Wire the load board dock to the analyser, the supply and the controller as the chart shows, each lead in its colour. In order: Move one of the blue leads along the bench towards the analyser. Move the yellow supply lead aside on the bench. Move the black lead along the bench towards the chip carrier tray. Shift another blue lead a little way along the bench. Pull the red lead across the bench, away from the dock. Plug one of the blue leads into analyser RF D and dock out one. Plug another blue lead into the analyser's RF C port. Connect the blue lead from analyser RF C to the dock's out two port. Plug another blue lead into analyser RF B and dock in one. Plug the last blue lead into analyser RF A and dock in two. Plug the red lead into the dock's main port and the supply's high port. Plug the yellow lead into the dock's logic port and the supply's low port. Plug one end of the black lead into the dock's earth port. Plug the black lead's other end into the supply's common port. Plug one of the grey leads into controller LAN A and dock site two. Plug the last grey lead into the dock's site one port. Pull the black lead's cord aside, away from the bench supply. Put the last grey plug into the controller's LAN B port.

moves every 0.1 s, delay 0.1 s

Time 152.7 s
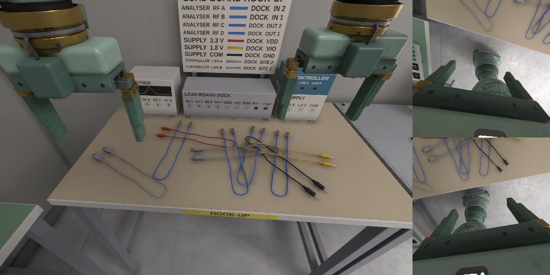C541 R548545318500600500600500496110e606504278 L461545306500600501600500496110e393501281 E502541

hold
L500500499
B502500500
R500499499 B505499500
B508498499
B511498499
B513498499
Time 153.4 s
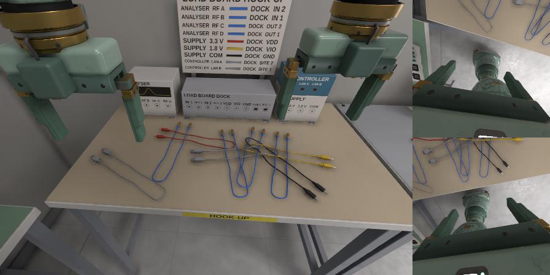C541 R548545318500600500600500496110e605504277 L461545306500600501600500496110e393501280 E502541

B515497499
B517496499
B519496499
B521496499
B523496499
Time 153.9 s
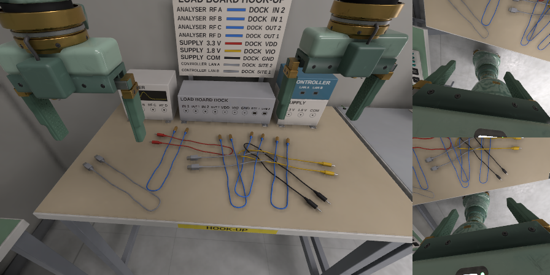C541 R548545318500600500600500496110e605504278 L461545306500600501600500496110e393501281 E502541

B524496498
R500500500 B526495498
B527495498
B527495498
B527494498
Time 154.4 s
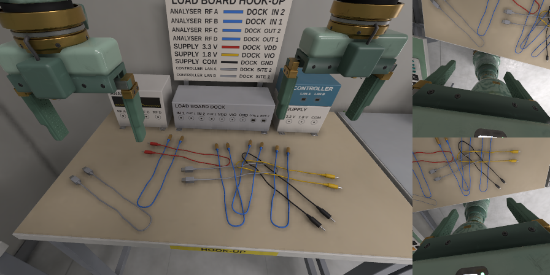C541 R548545318500600500600500496110e605503276 L461545306500600501600500496110e393501279 E502541

B528494499
B528495499
B528495498
B527495498
L500499499 B527495498
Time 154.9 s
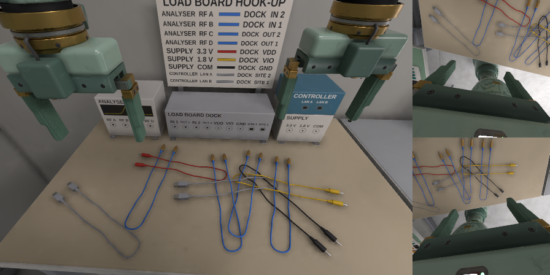C541 R548545318500600500600500496110e605504276 L461545306500600501600500496110e393501279 E502541

B526495498
B525495498
B523495499
B522496499
B520496499
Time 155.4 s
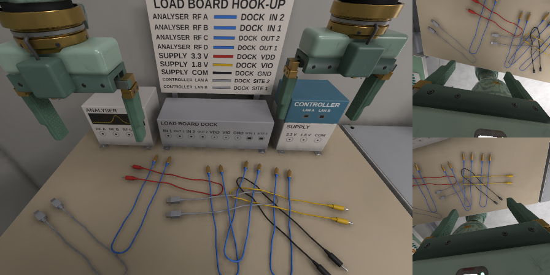C541 R548545318500600500600500496110e605504276 L461545306500600501600500496110e393501279 E502541

B518497499
B516497499
B514497499
B511498499
B508499499
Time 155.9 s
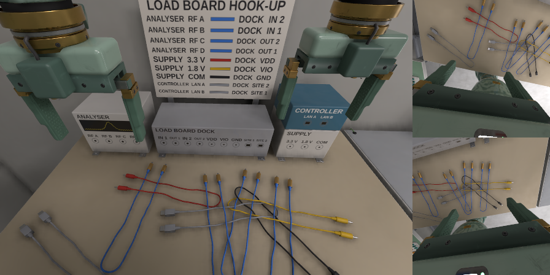C541 R548545318500600500600500496110e605503277 L461545306500600501600500496110e393500280 E502541

B506499500
hold
hold
hold
hold
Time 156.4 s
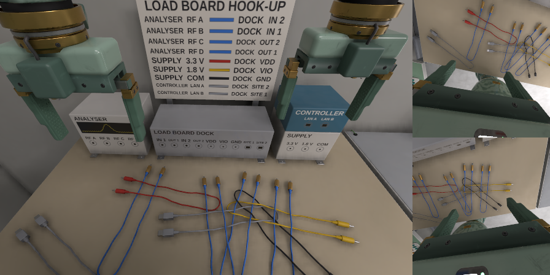C541 R548545318500600500600500496110e605504278 L461545306500600501600500496110e393501280 E502541

hold
hold
L493505500501500500500
L484512500503500500460
L470523500506500500460
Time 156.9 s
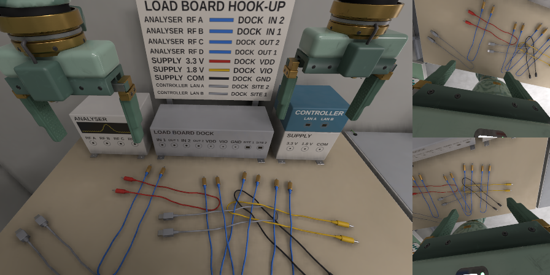C541 R548545318499600500600501496110e605504278 L459546306500600502600500496110e392501280 E502541

L459531501508500500460
L452536501509500500460
L449539501510500500466
L449540501511500500500
L448540502511500500500
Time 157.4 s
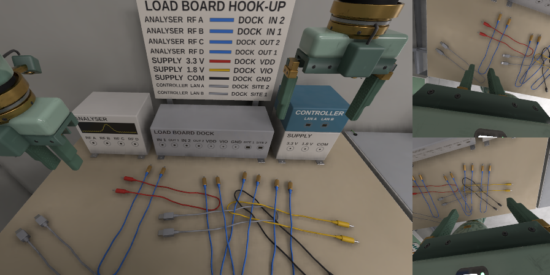C541 R548545318499600500600501496110e606504278 L437564307501598517600500496030e373519268 E502541

L448539502510500500500
L448539501510499500500
L450538501510499501500
L455535501509500501500
L466526501507500500500
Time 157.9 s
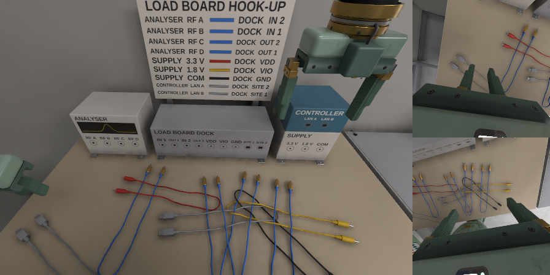C541 R548545318499600500600501496110e606504278 L412583309502594533600499497030e361540239 E502541

L477517501505500500500
L489508501
hold
hold
L500499500
L500499500501500500500
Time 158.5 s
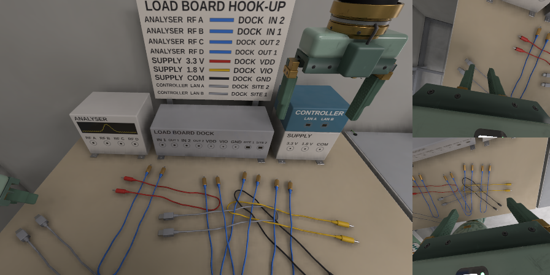C541 R548545318500600500600500496110e605504278 L402591310502592540600500496030e361544227 E502541

R499500499500500501500
R498501498499501502500
R495503498499503505500e503504500
R492504497498505508500e505504498
R489505495497507510500e507505497
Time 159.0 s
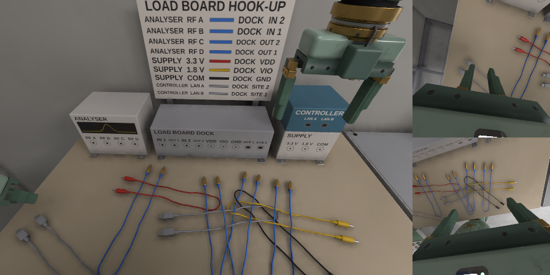C541 R546546318495600499600505493110e606504278 L402591310502591541600500496030e361544226 E502541

R486504493495509513500e509508497
R482504492494512516500e511511497
R479502491492515519500e513512495
R476499490489518523500e515513493
R473493489486521525500e516515492
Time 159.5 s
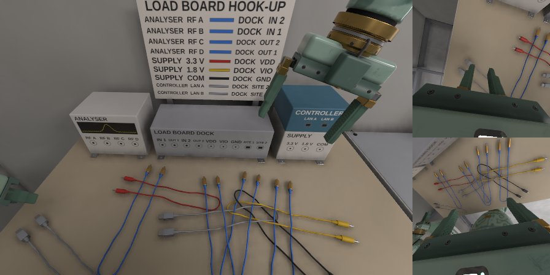C541 R538548314471595494593527474110e611509276 L402591310502591541600500496030e361544226 E502541

R471487490482524527500e517517491
R472481492478527529500e517518490
R474474497473530531500e519519487
R478466502467533533500e518519486
R485461509462534534500e519520483
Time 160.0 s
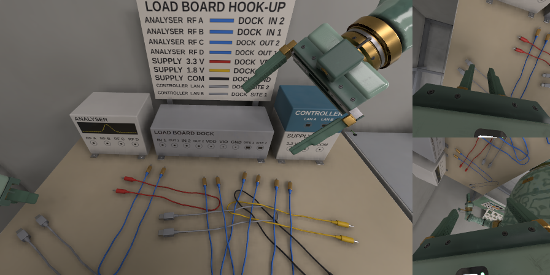C541 R523539311421561490544544422110e619517271 L402591310502591541600500496030e361544226 E502541

R495459518457535535500e518520482
R506459527452535536500e518521480
R518463535448535538500e517521479
R531473542444535539500
R543485547443534540500
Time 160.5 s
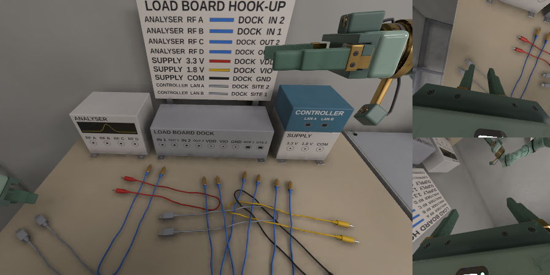C541 R525519323403504523477469408110e628526262 L402591310502591541600500496030e361544226 E502541

R553500547442533541500
R560516544442532541500
R565533536442532541500
R566547525445532540500
R566559514446533539500
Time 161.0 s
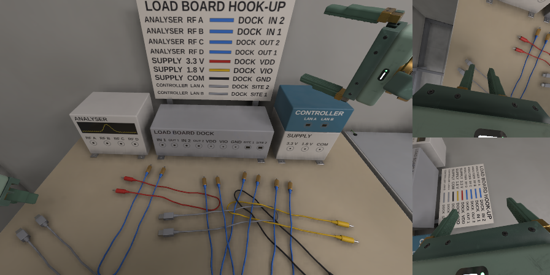C541 R554526345437496578503400497110e634534249 L402591310502591541600500496030e361544226 E502541

R562566501449533537500
R556569487453534534500
R550568475457533529500
R544564466460532525500
R537559459463531522500
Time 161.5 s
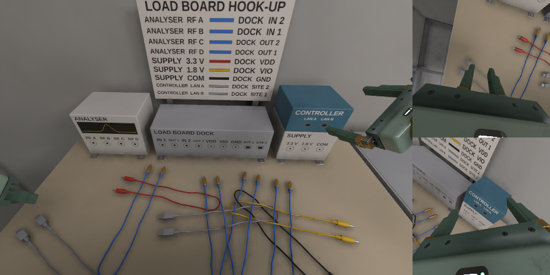C541 R583560340477543588573448544110e637539235 L402591310502591541600500496030e361544226 E502541

R531551455467529518500
R525543455471526513500
R521536455474523510500
R518529458477521508500
R514523462481518506500
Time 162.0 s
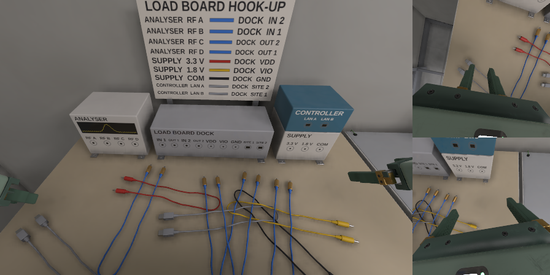C541 R597584317496579561598491518110e638541224 L402591310502591541600500496030e361544226 E502541

R511517468484514504500
R508512474487511503500
R505508481491508502500
R503505488495505501500
R502502494497502500500
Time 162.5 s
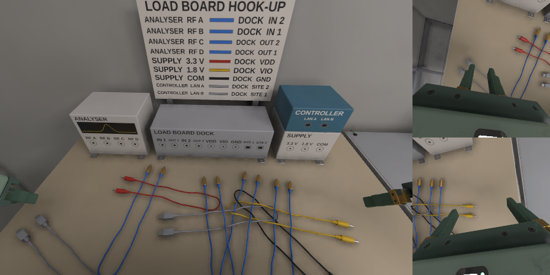C541 R601591304501591542600500498110e638540219 L402591310502591541600500496030e361544226 E502541

hold
hold
hold
E498504
E494511
E492515
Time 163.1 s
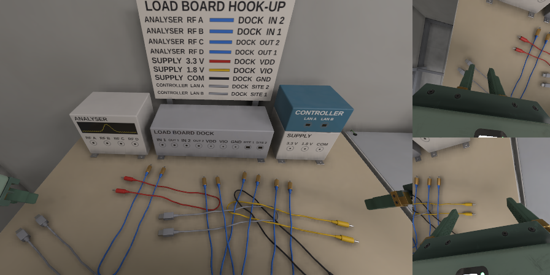C541 R601591303501592540600500497110e638540219 L402591310502591541600500496030e361544226 E502541

hold
hold
hold
hold
hold
hold
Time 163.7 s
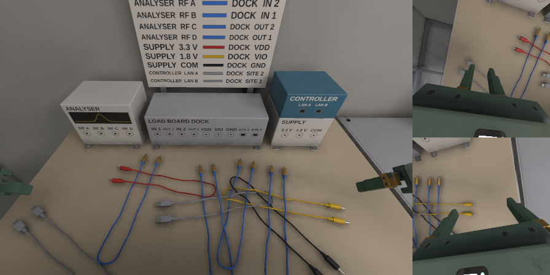C544 R599590307500592540600500500110e638539224 L399590308500591541600500499030e361543223 E500544

hold
E500504
E500520
E500537
E500542
E500531
hold
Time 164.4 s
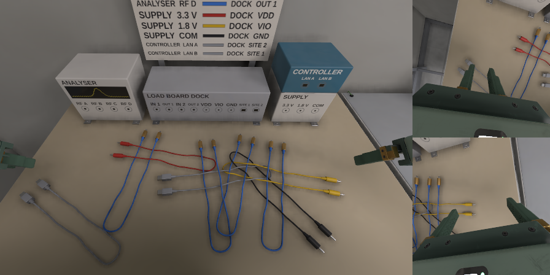C551 R599588308500592540600500500110e638537226 L399588309500591541600500499030e361540224 E500551

hold
hold
hold
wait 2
L507501500499503500500
L515501500498508500490
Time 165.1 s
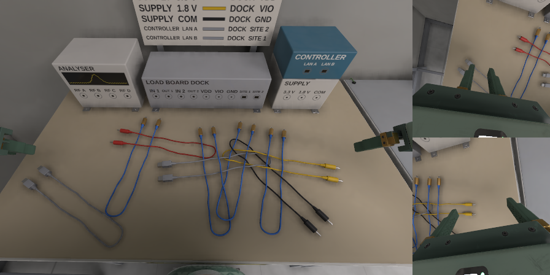C553 R599587309500592540600500500110e638536226 L399587310500591541600500499030e361540225 E500554

L528502500497514500500
L539503500496520501500
L551505499494526502500
L560506498493531502500
L564506496493533502500e511486562
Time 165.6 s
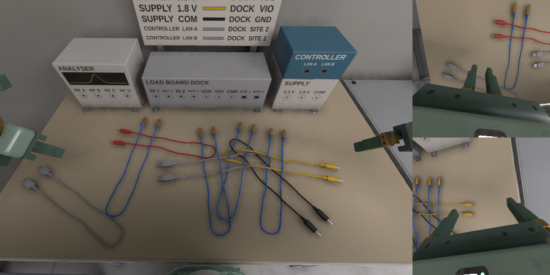C553 R599587309500592540600500500110e638536227 L419589309511594531594501465020e361537238 E500554

L564506493494533503500e519483566
L562505491495533504500
L563505489495533505500
L564505488495533505500
L564506488496532505500
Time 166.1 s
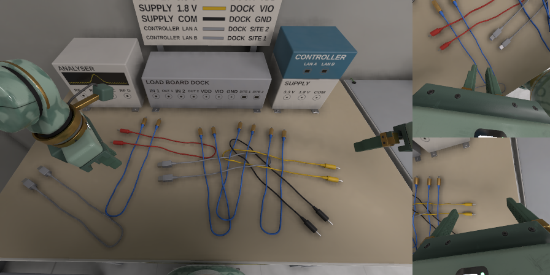C553 R599587309500592540600500500110e638536226 L453592305516598512557501418020e373529273 E500554

L564506487497533506500
L563506487498532506500
L563505488499533506500
L562505488499532506500
L555505489500528506500
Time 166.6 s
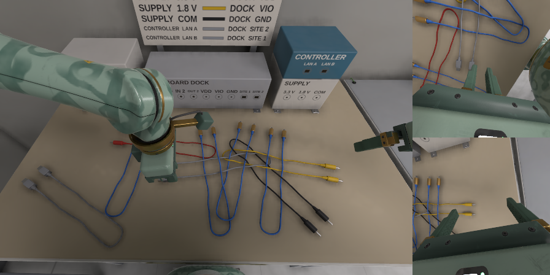C553 R599587309500592540600500500110e638536226 L486596297507600500502500400020e407526302 E500554

L547504491501524504500
L533503494501517502500
L521502496501511501500
L510500499
hold
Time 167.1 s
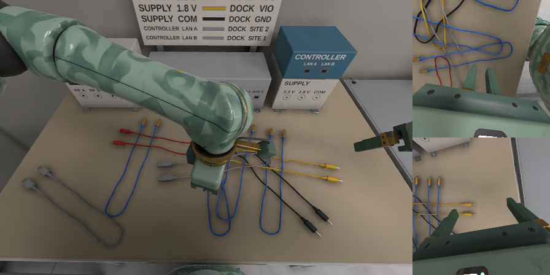C553 R599587309500592540600500500110e638536226 L504598293500600500470500405020e434527309 E500554

hold
L500500500500500500500
hold
hold
B499500500
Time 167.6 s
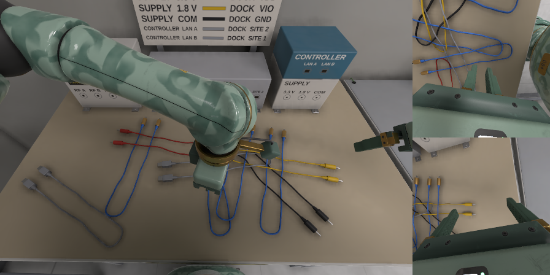C553 R599587309500592540600500500110e638536226 L505598293500600500469500405020e436527309 E500554

B492497500
B480493499
B470490499
B466489499
B471491499
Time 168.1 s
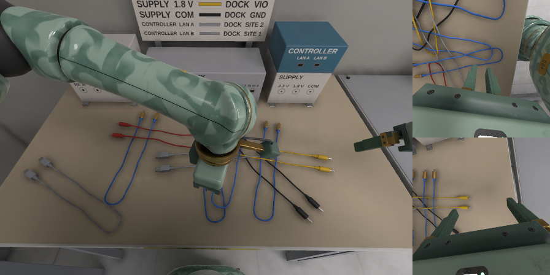C553 R599587309500592540600500500110e637536229 L505598293500600500469500405020e435527311 E500553

B482495499
hold
hold
hold
hold
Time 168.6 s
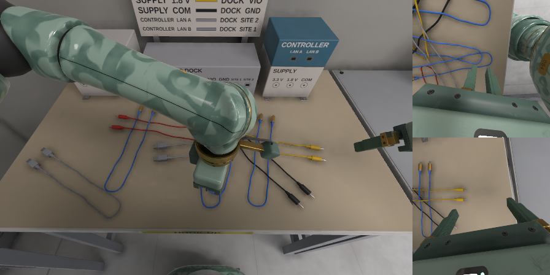C554 R599587309500592540600500500110e638536226 L505598293500600500469500405020e436527309 E500554

hold
hold
hold
R500499500 L500504500
R500498501 L500509499
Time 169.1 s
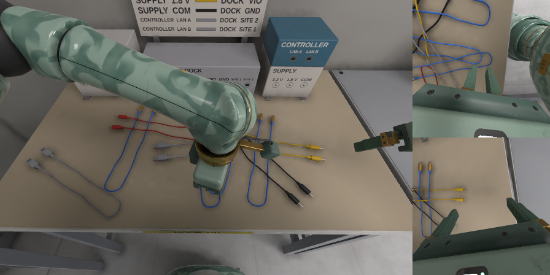C553 R599587309500592540600500500110e638536226 L505598293500600500469500405020e436527309 E500554

L499517500
R499499501 L498524501
R499499501 L499528500
L499527500
L499521500
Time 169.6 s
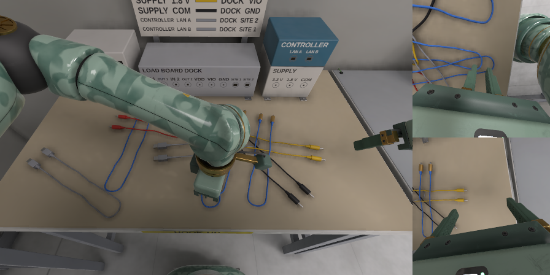C553 R599587310500592540600500500110e638536227 L505609293500600500469500405020e436534310 E500554

L499513500
L500506500
hold
hold
hold
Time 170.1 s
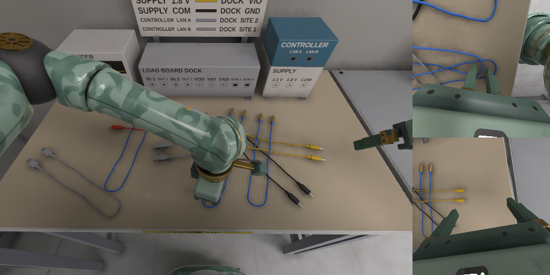C553 R599587310500592540600500500110e638536227 L505614294500600500469500405020e436539310 E500554

hold
R500499499
L500499499
R500499499
hold
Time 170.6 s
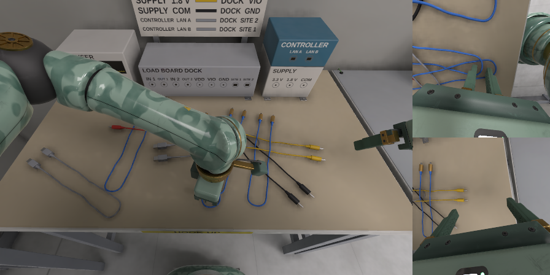C553 R599586310500592540600500500110e638536227 L505614294500600500469500405020e436539310 E500554

hold
hold
hold
hold
hold
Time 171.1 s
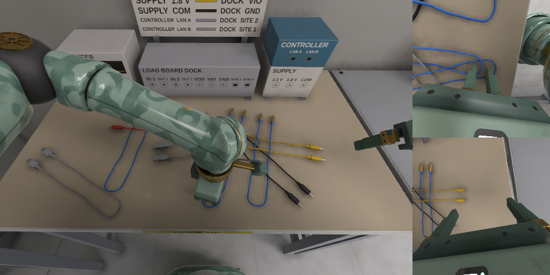C553 R599586310500592540600500500110e638536227 L505614293500600500469500405020e436539310 E500554

hold
hold
hold
hold
hold
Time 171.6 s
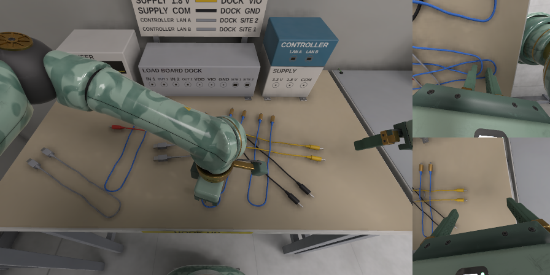C553 R599586310500592540600500500110e638536227 L505614293500600500469500405020e436539310 E500554

hold
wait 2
L500501500
L502502501
L503504502
L503504502
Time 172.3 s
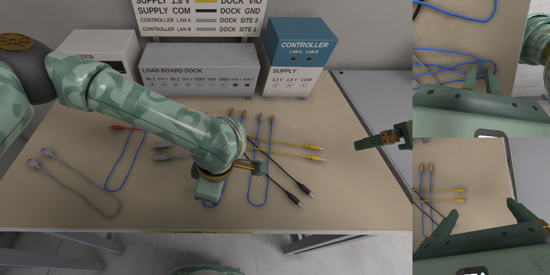C553 R599586310500592540600500500110e638536227 L505615294500600500469500405020e437539310 E500554

L502504502
L501504501
L500499500
L501499500
hold
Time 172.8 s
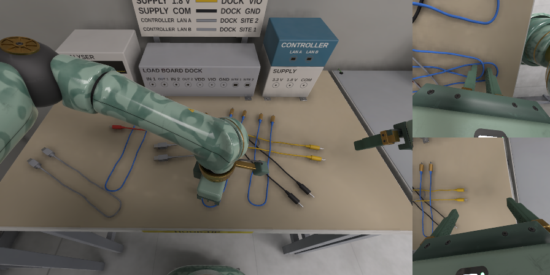C553 R599586310500591540600500500110e638536227 L506616294500600500469500405020e438540310 E500554

hold
hold
hold
hold
L500499500500500500480
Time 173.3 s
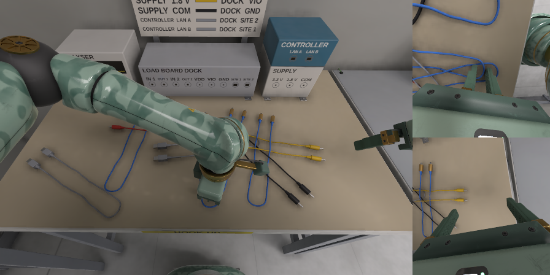C553 R599586310500592540600500500110e638536227 L506616294500600500469500405020e438540310 E500554

hold
hold
hold
hold
hold
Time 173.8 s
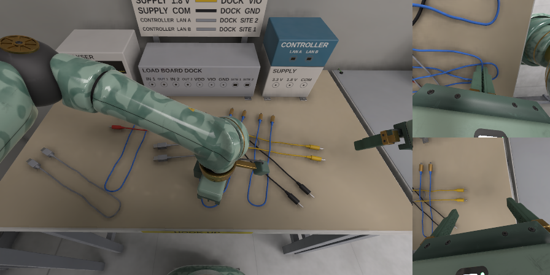C553 R599586310500592540600500500110e638536227 L506615294500600500469500405002e438540310 E500554

hold
hold
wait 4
L500499500
L500497500
L500492500
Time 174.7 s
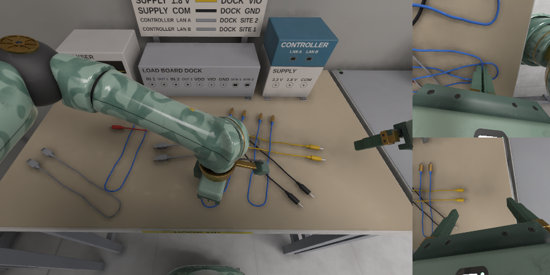C553 R599586310500592540600500500110e638536227 L506615295500600500469500405002e438540310 E500554

L500484503
L501476506502500499500
L501464510504500499500
L501454512505500499500
L502445512505500498500
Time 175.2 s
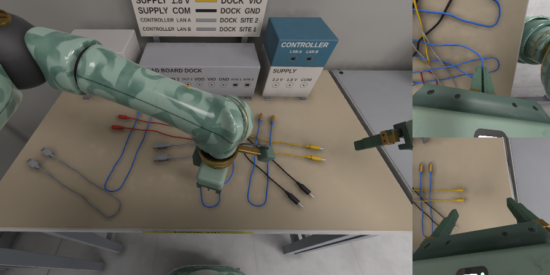C553 R599586310500592540600500500110e638536227 L506603298501600504469504405002e436532310 E500554

L502441511506500498500
L501437510506500498500
L501436509505500498500e494460487
L501437509505500498500e494464486
L501439509506500499500e496466485
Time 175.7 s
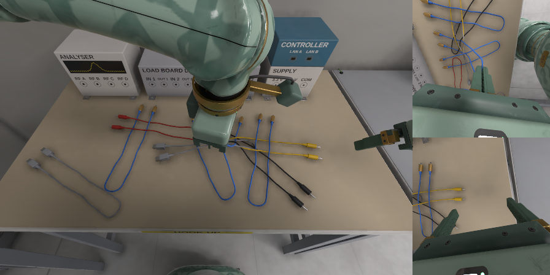C553 R599586309500592540600500500110e638536227 L507571303505599514469515406002e432510305 E500554

L501445508505500499500e497468484
L502453506504500499500e498474486
L502463506503500499500
L501471506503500499500
L501477505
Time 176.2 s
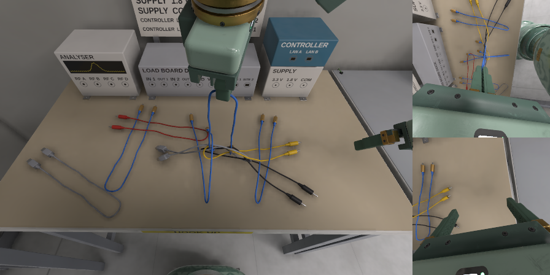C553 R599586310500592540600500500110e638536227 L508546307507597522469523408002e431495298 E500554

L501478505502499499500
L502478505
L502479505502500500500
L502481504
L501484504502500500500
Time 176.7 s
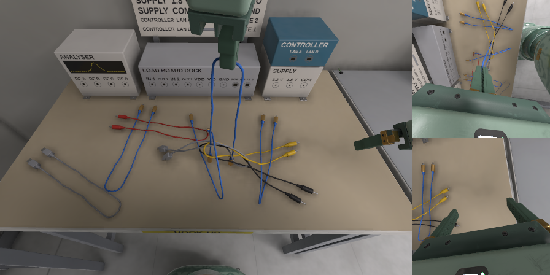C553 R599586310500592540600500500110e638536227 L509535310508597524470526408002e431490295 E500554

L500488502
L500492501
hold
hold
hold
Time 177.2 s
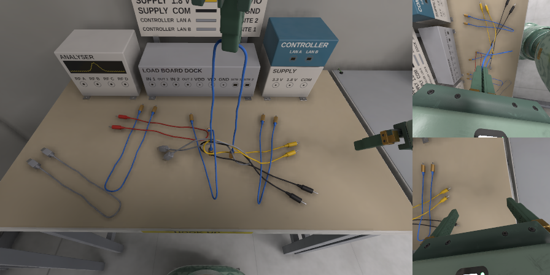C553 R599586310500592540600500500110e638536227 L509531311508596526470527409002e432487293 E500554

hold
hold
hold
hold
hold
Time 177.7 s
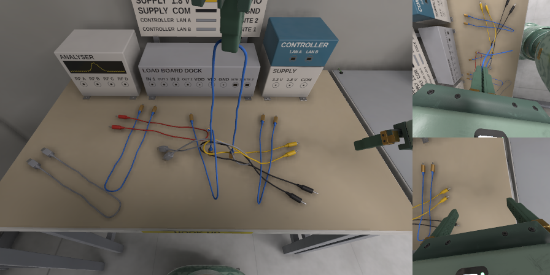C553 R599586310500592540600500500110e638536227 L509531311508596526470527409002e432487293 E500554

R499499500
R493499501500497502500
R484499504499493504460 L500499500
R470499508497487506460
R457498511496481509460
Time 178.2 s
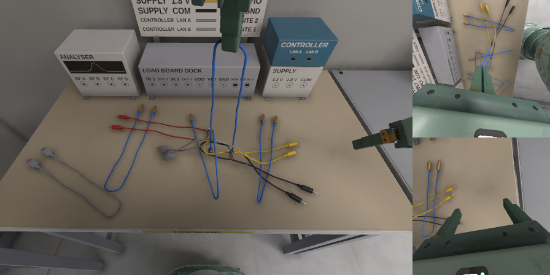C553 R595586311494592539600504507080e638536229 L509530311508596526470527408002e432487293 E500554

R446497513495477512466
R442497514493475513500
R439497515492474513500
R438497515491474512500e482501560 L499500500500500499500
R438497515491474511500e475501562
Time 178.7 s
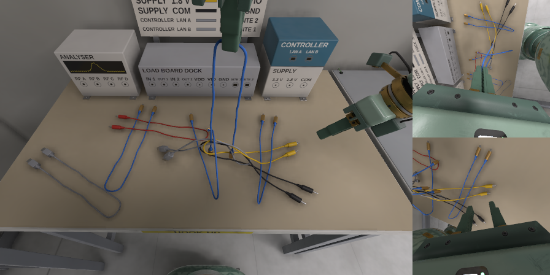C553 R566585318462591518585527546036e635537252 L509531311508596526470527409002e432487293 E500554

R438496516490475511500e467503564
R439497515489475510500 L500499499
R439497513488475510500
R443496507487475509500
R449496500487475507500
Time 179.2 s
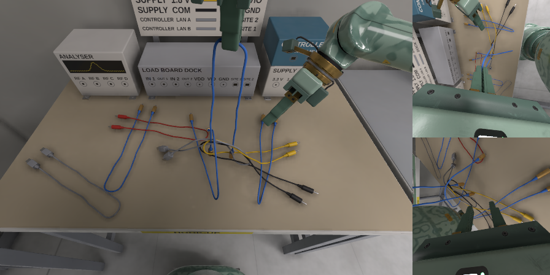C553 R537583326447583482554549568036e617538284 L509530311509596526470527408002e432487293 E500554

R458495491487477506500
R467494484488480505500e458516523
R478494483491485503500e467535512
R487497488494490502500e473545504
Re485531500
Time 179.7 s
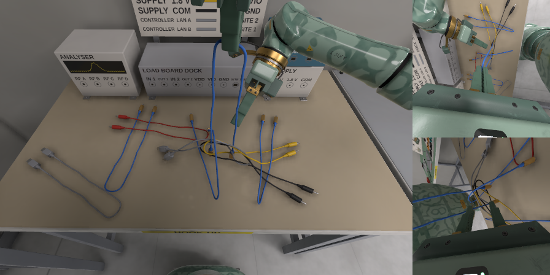C553 R517581322454569445520569570036e593547301 L509530311509596526470527408002e432488293 E500553

hold
hold
hold
R499502496
R497505493
